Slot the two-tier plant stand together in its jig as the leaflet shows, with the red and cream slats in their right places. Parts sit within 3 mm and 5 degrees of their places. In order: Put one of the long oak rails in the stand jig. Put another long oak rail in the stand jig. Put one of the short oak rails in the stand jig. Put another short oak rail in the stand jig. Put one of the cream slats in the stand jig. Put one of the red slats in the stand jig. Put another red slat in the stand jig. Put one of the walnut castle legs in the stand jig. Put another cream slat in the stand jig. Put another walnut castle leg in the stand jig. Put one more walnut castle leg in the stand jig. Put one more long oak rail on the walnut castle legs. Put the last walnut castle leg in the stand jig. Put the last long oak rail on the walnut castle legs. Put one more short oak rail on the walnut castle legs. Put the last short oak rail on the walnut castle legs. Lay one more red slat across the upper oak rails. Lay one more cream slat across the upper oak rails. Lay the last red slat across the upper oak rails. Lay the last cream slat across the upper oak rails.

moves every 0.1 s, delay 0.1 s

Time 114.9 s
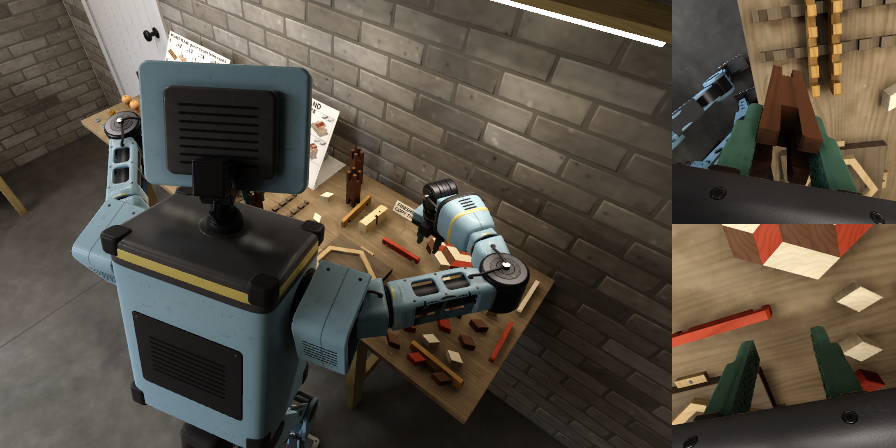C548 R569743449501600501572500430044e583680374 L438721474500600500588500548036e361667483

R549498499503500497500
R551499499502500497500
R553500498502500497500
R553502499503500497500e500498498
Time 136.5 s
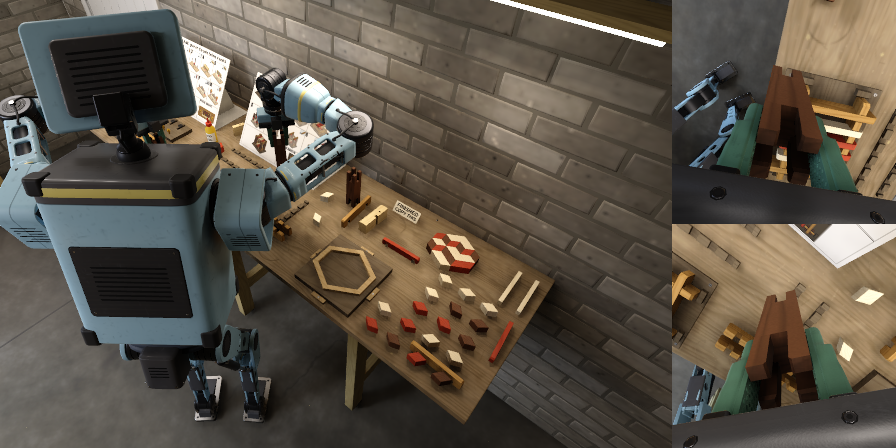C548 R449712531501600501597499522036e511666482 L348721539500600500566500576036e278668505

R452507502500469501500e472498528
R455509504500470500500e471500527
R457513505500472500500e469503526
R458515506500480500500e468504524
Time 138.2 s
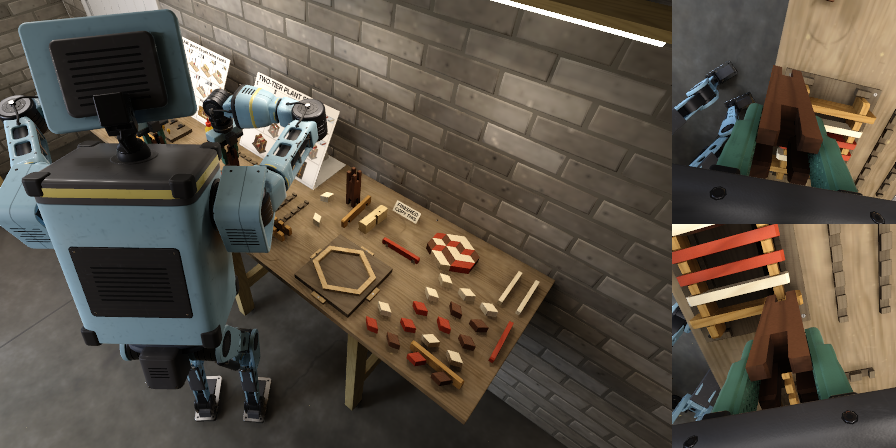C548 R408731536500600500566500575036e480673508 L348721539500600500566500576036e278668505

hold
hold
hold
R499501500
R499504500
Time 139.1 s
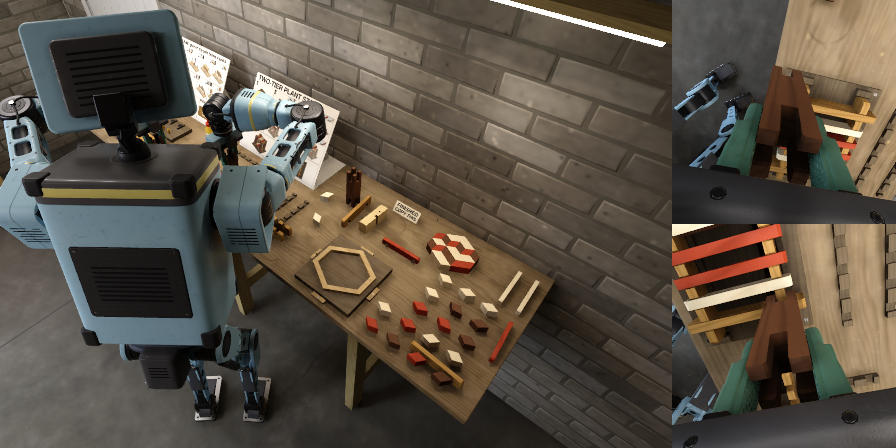C548 R407735536500600500566500575036e479674508 L348721539500600500566500576036e278668505

R500500500
hold
R500501500
R500507501
R500513501
R499516500
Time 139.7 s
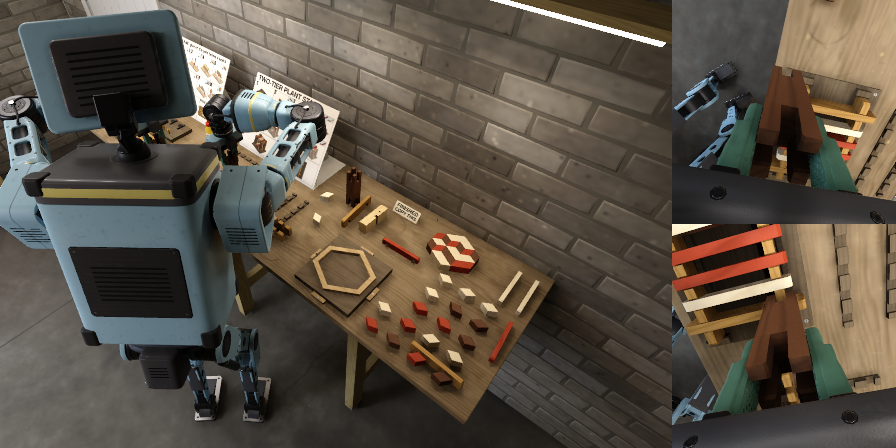C548 R407736536500600500566500575036e479675508 L348721539500600500566500576036e278668505

R499515500
R499509500
R500503500
hold
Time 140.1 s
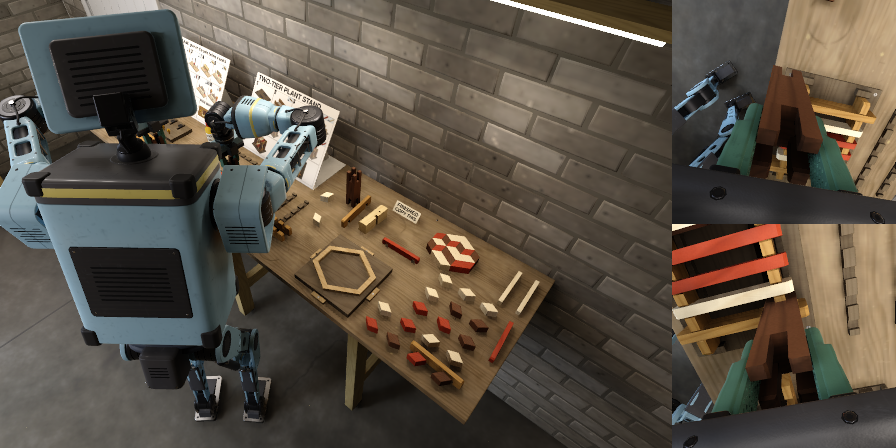C548 R407742536500600500566500575036e479678509 L348721539500600500566500576036e278668505

hold
R499500501500500500514
R499499501500500500510
hold
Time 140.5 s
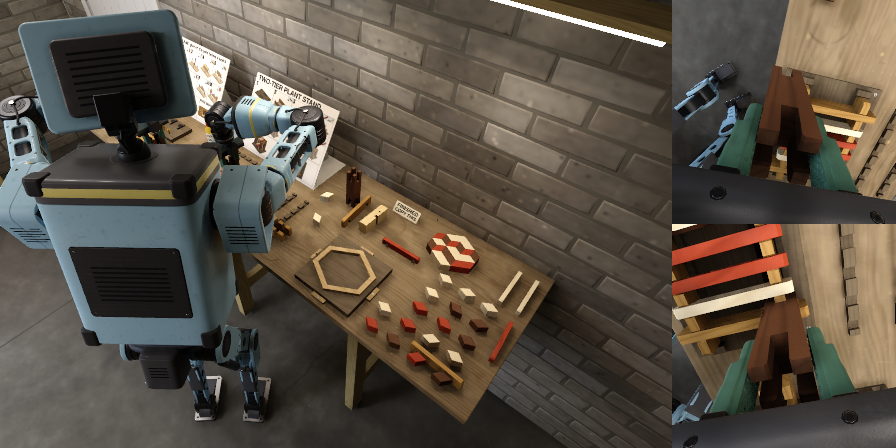C548 R407742536500600500566500575045e479678509 L348721539500600500566500576036e278668505

R500497500 L502500500
R500487500 L512503500
R501475499 L522507500
R505465499500503500500 L529511501
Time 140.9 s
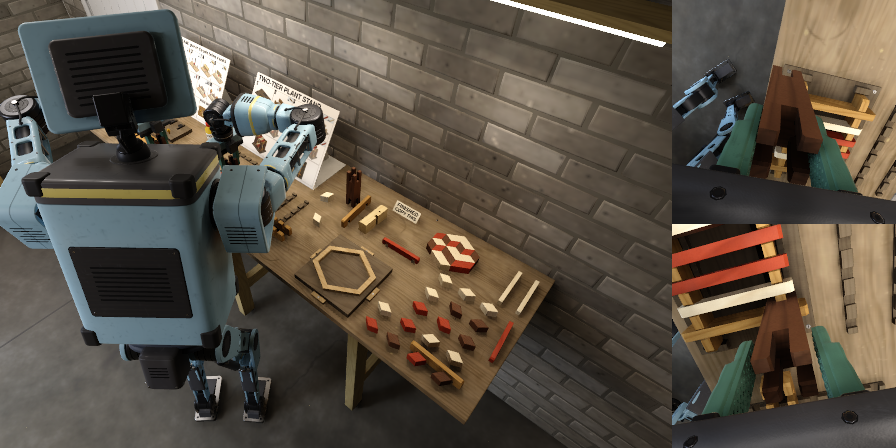C548 R407738536500600500566500575046e478677509 L351722539500600500566500576036e280669506

R512461499500507500500e510477493 L530514501
R528469500500514501500 L524515500500501500500
R544481500500520500500 L515514499
R554490500499523500500 L508509499
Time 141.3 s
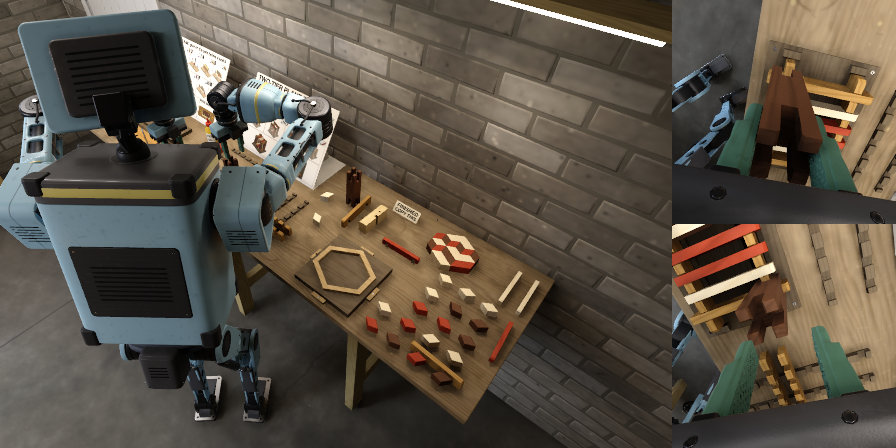C548 R415724536500600501577500564046e484669505 L362728540500600500566500575036e290671511

R556492502500524500500
R557495501500524500500e538499470
R557497499500524500500e535498468
R557498499499524500500
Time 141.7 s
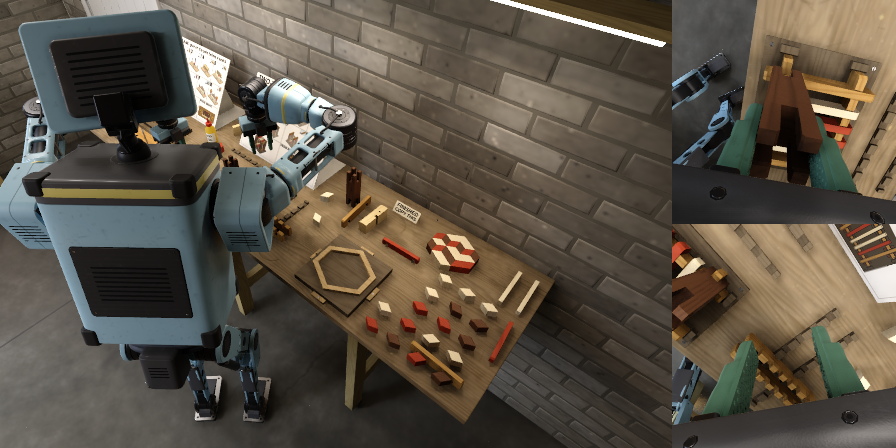C548 R439721536500600501594500534046e501669494 L363730539500600500566500575036e291672512

R556497501500524500500
R554499501500524499500
R553499500500524499500
R554499500500524500500
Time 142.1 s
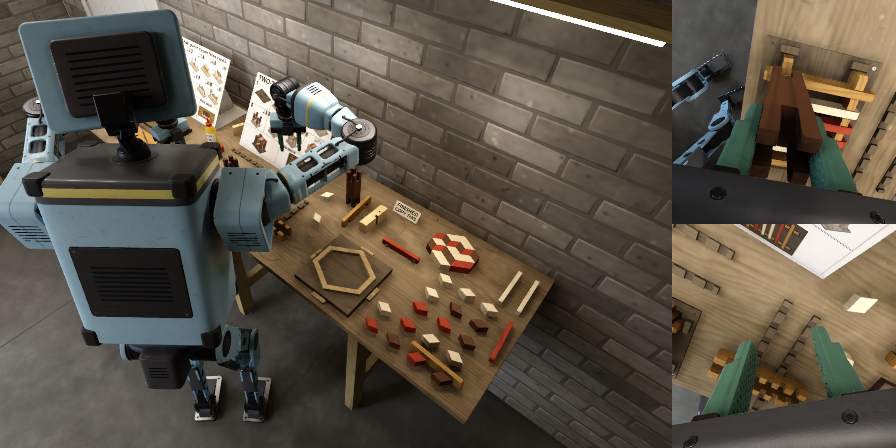C548 R463720536500600501600500498046e514671480 L363730539500600500566500575036e291672512

R556499500499524500500
R557499500499523500500e513502476
R557499500500523500500e511501478
R555500499500523499500
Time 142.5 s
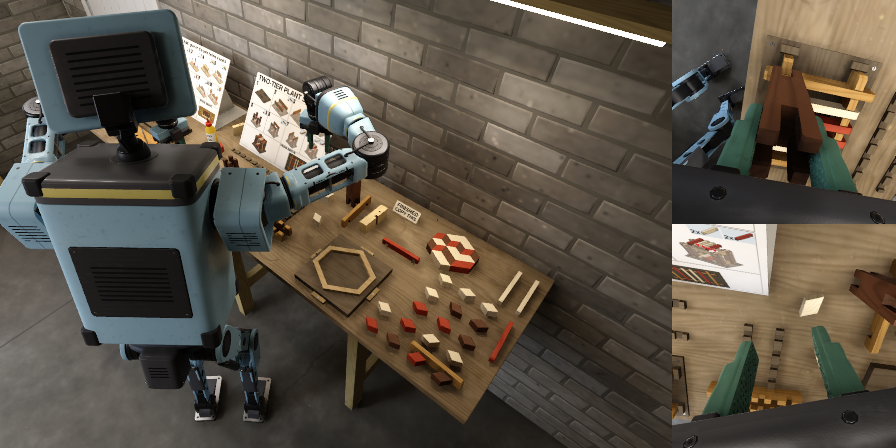C548 R487720536499600500593501463046e521673469 L363730539500600500566500575036e291672512

R551501499500521499500
R543501500500518499500
R532502500500514500500
R517501500500508500500
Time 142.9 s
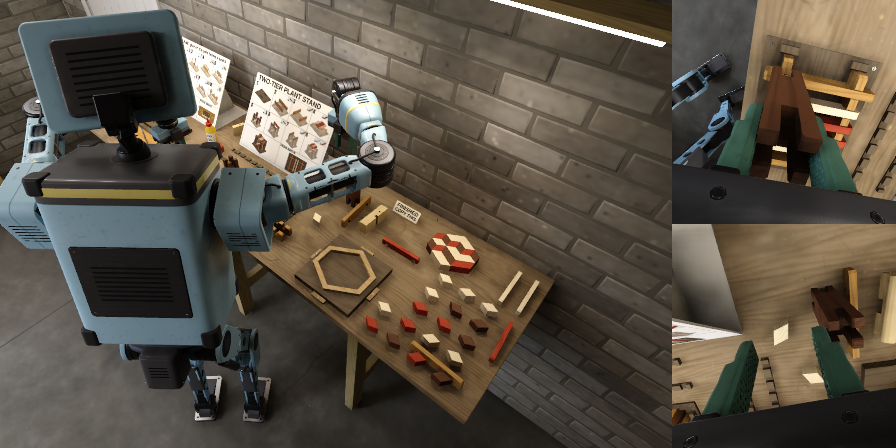C548 R508720536499600500578500438046e524674462 L363730539500600500566500575036e291672512

R506500500
hold
hold
L500505500
L501509500500499501500
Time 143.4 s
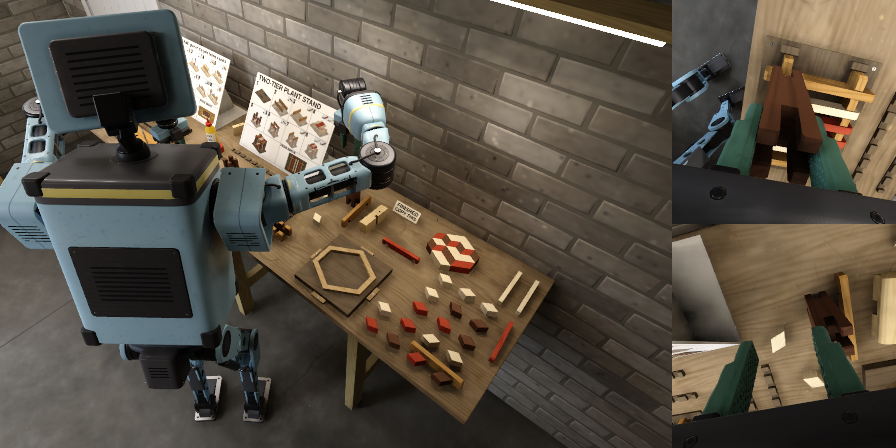C548 R510720536499600500575500434046e525675461 L363730539500600500566500575036e291672512

L501512499
L500511499
L499508499
hold
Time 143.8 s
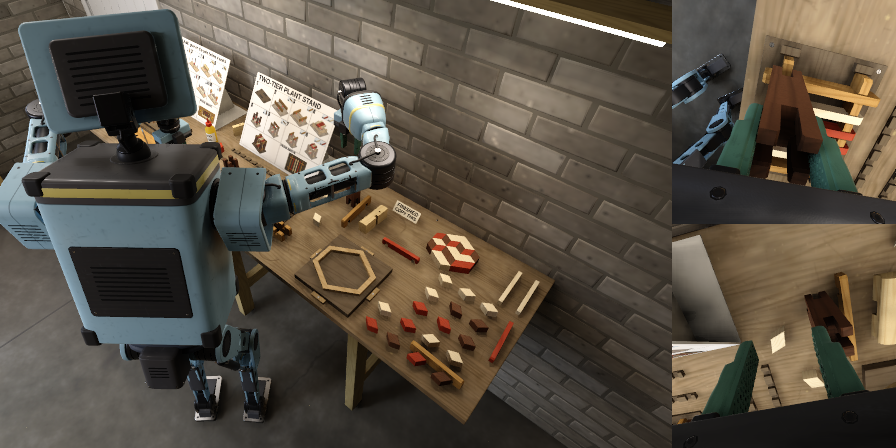C548 R511720536499600500575500434046e525675461 L363734539499600500565500576036e292674512

hold
hold
L500506500
L500513501
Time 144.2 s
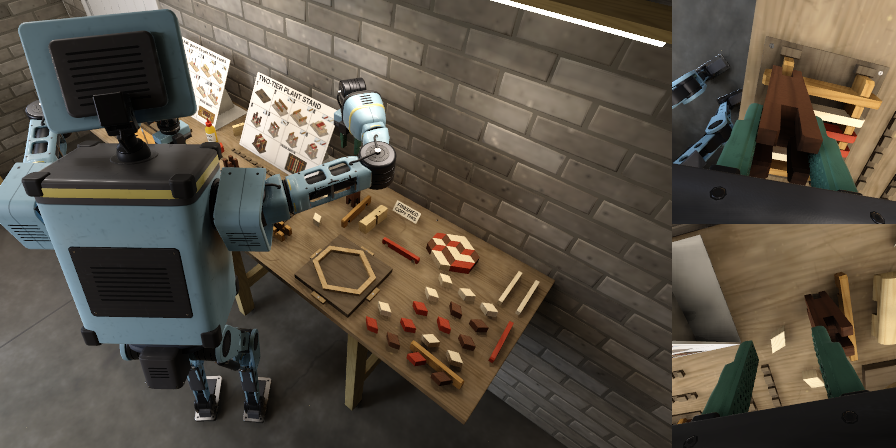C548 R510720536499600500575500434046e525675461 L363735539499600500565500576036e291675512

L500517501
L500515501
L500510501
hold
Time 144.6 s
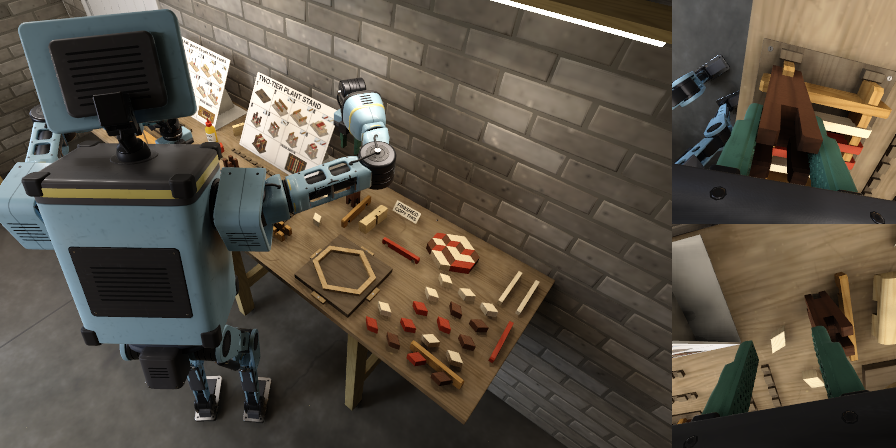C548 R510720536500600500575500434046e525675461 L363741539499600500566501576036e292678513

hold
hold
R502498491504500497514 L500502500500500500515
R504496481508500493500 L500501500500500500510e499497500
R505496474510500491500 Le499496500
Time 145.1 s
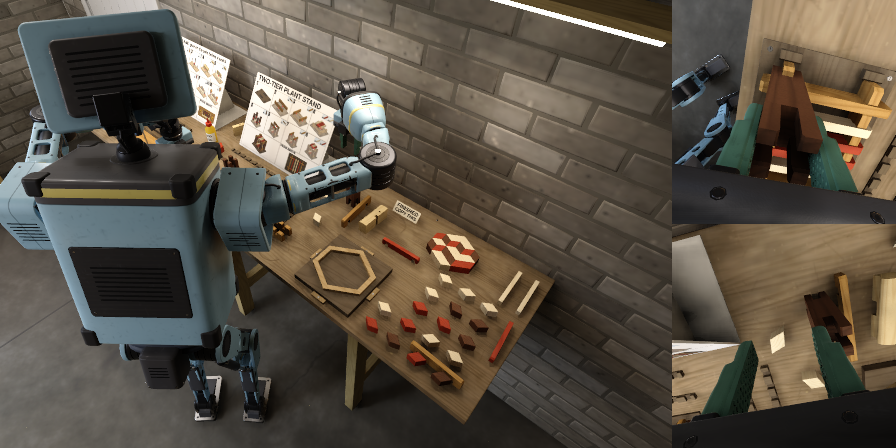C548 R511720535501600502575500434053e525675458 L363742540499600500566501575043e292678513

R504499472510500491500 L500496500
R504503477509500492500 L500486501
R504507485507500494500 L500474502
R503506493 L496464502500499500500
